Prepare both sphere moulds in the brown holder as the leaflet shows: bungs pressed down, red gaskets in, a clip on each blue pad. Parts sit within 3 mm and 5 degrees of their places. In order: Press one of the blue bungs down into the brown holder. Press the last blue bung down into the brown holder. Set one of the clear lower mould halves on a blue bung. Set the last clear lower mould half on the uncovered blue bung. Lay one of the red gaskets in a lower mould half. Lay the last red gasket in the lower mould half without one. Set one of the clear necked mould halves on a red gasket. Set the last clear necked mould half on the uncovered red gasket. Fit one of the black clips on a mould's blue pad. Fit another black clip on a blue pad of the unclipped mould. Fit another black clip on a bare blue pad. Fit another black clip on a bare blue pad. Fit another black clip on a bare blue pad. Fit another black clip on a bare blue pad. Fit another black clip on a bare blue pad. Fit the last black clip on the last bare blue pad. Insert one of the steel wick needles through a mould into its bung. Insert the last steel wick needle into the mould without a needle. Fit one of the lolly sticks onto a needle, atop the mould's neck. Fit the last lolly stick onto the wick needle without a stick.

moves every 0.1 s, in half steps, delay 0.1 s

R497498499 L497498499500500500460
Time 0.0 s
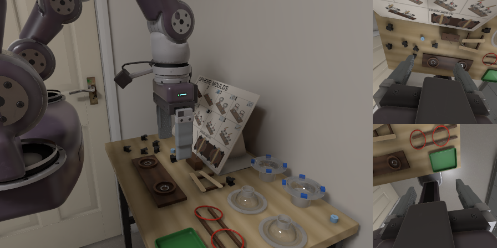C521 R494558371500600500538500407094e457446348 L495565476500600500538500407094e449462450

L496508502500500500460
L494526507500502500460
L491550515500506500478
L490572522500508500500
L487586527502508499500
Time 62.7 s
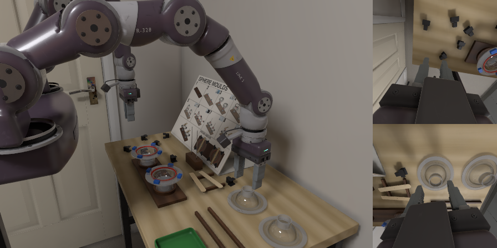C521 R544604408499600501556501417056e496499388 L444591506500600500542500409029e429467490

hold
hold
hold
R497516499
R497534499498500501500
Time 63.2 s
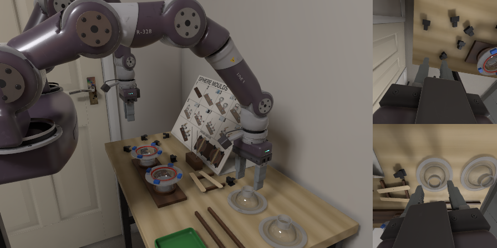C521 R544605408500600501556501417056e497500389 L444591506500600500542500409029e429467490

R497538499
R497532499
R497518499
R497504499
hold
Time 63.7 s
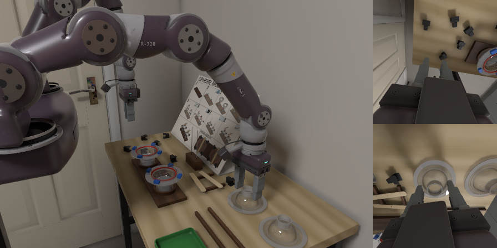C521 R544612408499600500556500417056e498506389 L444591506499600500542500409029e429467490

R497498499499500498460
R497498499499500498460
R497498499500500500460
R499498498
hold
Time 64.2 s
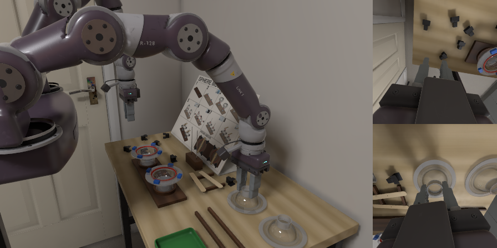C521 R543613408500600499556500417035e498506390 L444591506499600500542500409029e429467490

hold
R497484499
R497464499
R492440501
R481424501
R452428509
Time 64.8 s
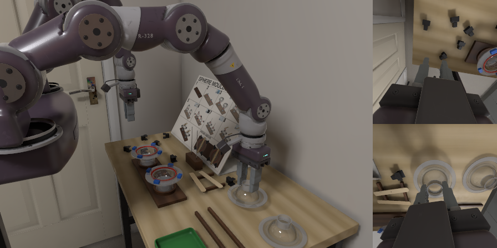C521 R543604408501600500556500417035e495496389 L444591506499600500542500409029e429467490

R423442517
R403460521
R393476523
R391486524
R393488523e454456526 Le499500498
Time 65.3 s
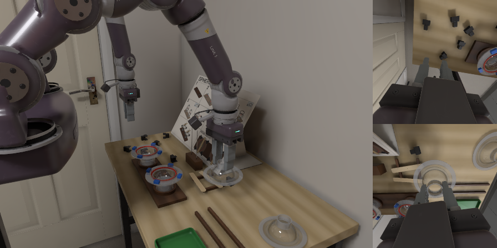C521 R520592414501600500556499417035e481478393 L444591506499600500542500409029e429467490

R391488524
R390488522
R394488521
R402492519
R428504515
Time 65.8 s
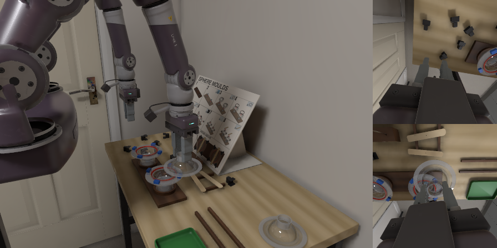C521 R495590420501600499556499417035e470470399 L444591506499600500542500409029e429467490

R454512509
R475510502
hold
hold
hold
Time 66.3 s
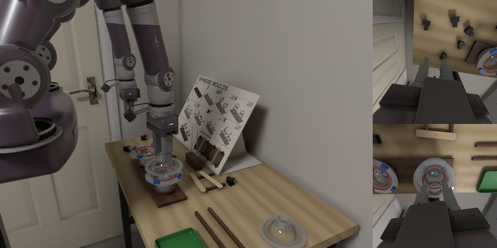C521 R484591422500600499556500417035e465470402 L444591506499600500542500409029e429467490

R498508496
R498520496
R499522498
R499518498
hold
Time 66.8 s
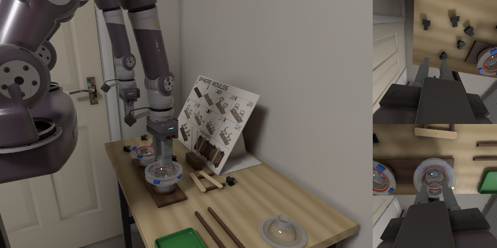C521 R484595422500600499556500417035e467473404 L444591506500600500542500409029e429467490

R499502498502500499521
hold
hold
R499498498
hold
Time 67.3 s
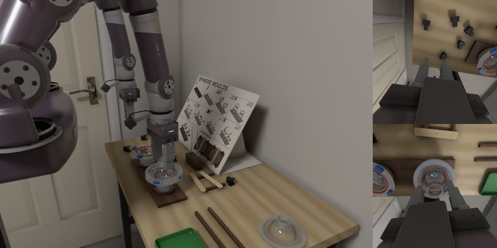C521 R484596422500600500556500417056e467473404 L444591506499600500542500409029e429467490

hold
hold
R499478498
R503456497
R520450485
R540460472
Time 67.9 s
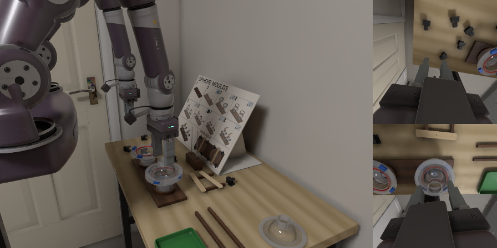C521 R485590422500600500556500417056e465468400 L444591506499600500542500409029e429467490

R565482458
R582504448
R589518443
R591520442
R588520441
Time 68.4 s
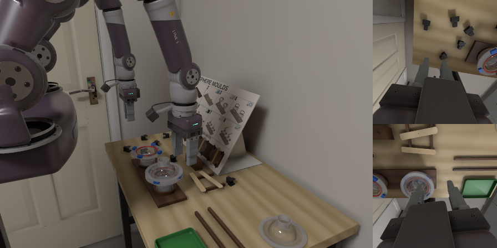C521 R502588412499600500556501417056e474470393 L444591506500600500542500409029e429467490

R589518439
R589518439
R590520441
R591520442
R592520444
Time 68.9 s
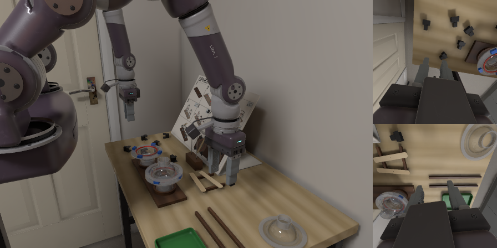C521 R526593396499600501556501417056e488479382 L444591506500600500542500409029e429467490

R590520445
R587520444
R584522447
R576524453
R554526464
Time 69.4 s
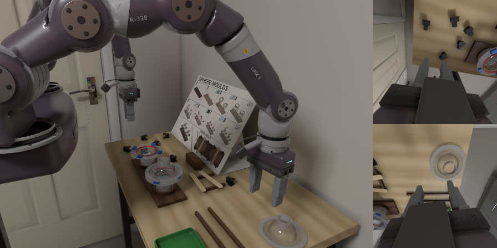C521 R550599382499600500556501417056e500495373 L444591506500600500542500409029e429467490

R532526478
R514516492
hold
hold
hold
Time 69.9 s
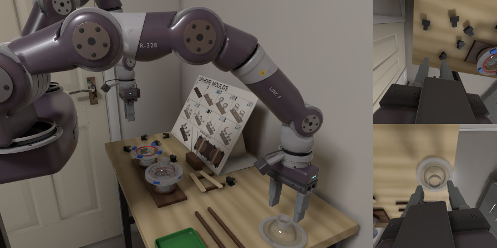C521 R558604377500600500556500417056e503504370 L444591506499600500542500409029e429467490

hold
R499500498
R499508498
R497526497
R495536498
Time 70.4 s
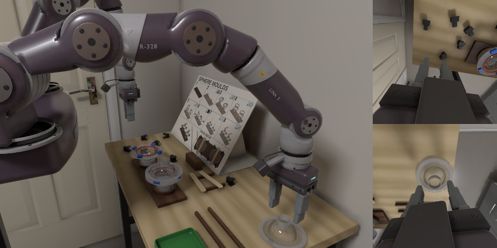C521 R558607377500600500556500417056e504507370 L444591506499600500542500409029e429467490

R497538499
R500528500
R497512499
hold
hold
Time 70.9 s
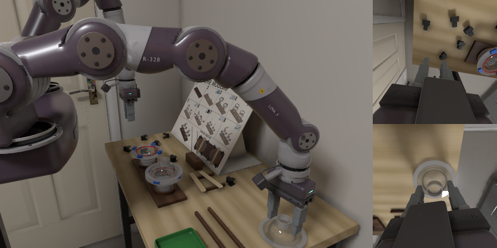C521 R558613377500600500556500417056e504512370 L444591506499600500542500409029e429467490

hold
R500498500500500500460
R500498500500500500460
R497498499499500498460
hold
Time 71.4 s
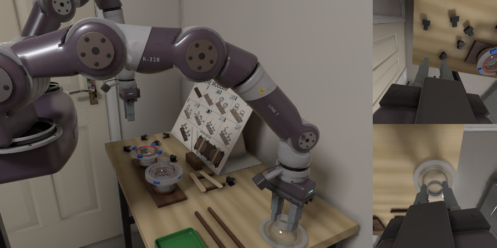C521 R558613377500600500556500417035e504512370 L444591506499600500542500409029e429467490

R497498499500500500500
hold
hold
R497482499
R494464502
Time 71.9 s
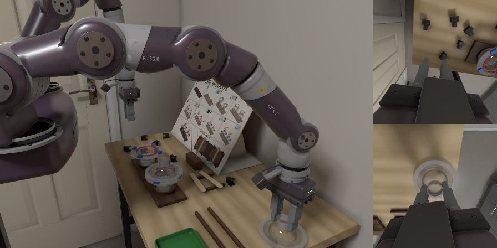C521 R558613377500600500556500417035e504512370 L444591506499600500542500409029e429467490

R484448520
R471444540
R459452567
R445470586
R438480595
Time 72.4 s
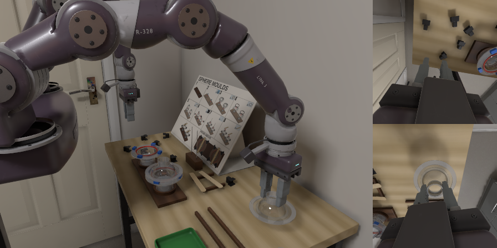C521 R550600390501600500556499417035e499496378 L444591506499600500542500409029e429467490

R437484598
R439482597
R437482598
R436482596
R433484593
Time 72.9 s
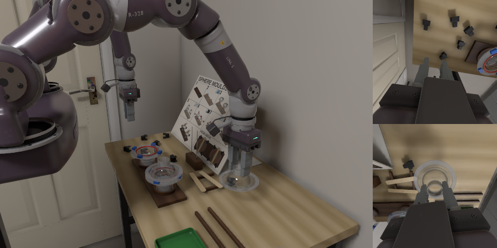C521 R534596416501600499556499417035e490489394 L444591506499600500542500409029e429467490

R427484589
R422484583
R413484573
R408482565
R402484556
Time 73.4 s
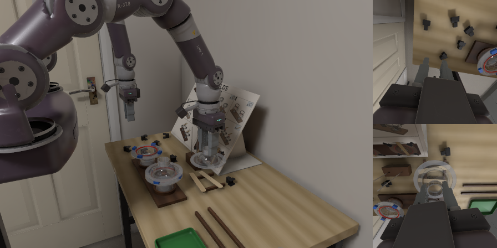C521 R512592437501600499556499417035e477483406 L444591506499600500542500409029e429467490

R400484551
R396484548
R395482548
R397482550
R395484550
